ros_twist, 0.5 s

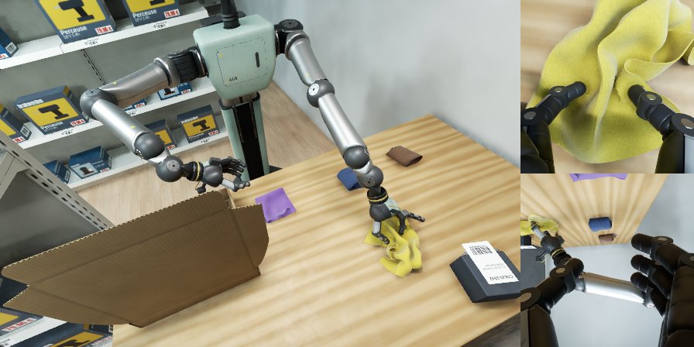R 558 -174 222, 0 82 -58, -100 0 0, 49, tips 0 -34 145, 23 32 147, 0 33 147, -23 33 147. L 867 239 22, 58 17 -80, 11 -99 -13, 43, tips 0 31 145, 23 -102 129, 0 -30 147, -23 -103 129. Base. Camera 1082 -229 805, -65 15 -74, 35 93 -12

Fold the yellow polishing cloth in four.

right_twist: {linear: {x: 0.000, y: 0.000, z: 0.000}, angular: {x: 0.00, y: 0.00, z: 0.00}}
right_gripper: {position: 0.050}
right_thumb: {thumb_x: 0.000, thumb_y: 0.000, thumb_z: 0.000}
right_index: {index_x: 0.000, index_y: 0.000, index_z: 0.000}
right_middle: {middle_x: 0.000, middle_y: 0.000, middle_z: 0.000}
right_ring: {ring_x: 0.000, ring_y: 0.000, ring_z: 0.000}
left_twist: {linear: {x: 0.001, y: 0.000, z: -0.001}, angular: {x: 0.00, y: 0.00, z: 0.00}}
left_gripper: {position: 0.033}
left_thumb: {thumb_x: 0.000, thumb_y: -0.004, thumb_z: -0.001}
left_index: {index_x: 0.000, index_y: -0.002, index_z: -0.003}
left_middle: {middle_x: 0.000, middle_y: 0.006, middle_z: 0.001}
left_ring: {ring_x: 0.000, ring_y: -0.002, ring_z: 0.000}
cmd_vel: {linear: {x: 0.000, y: 0.000}, angular: {z: 0.000}}
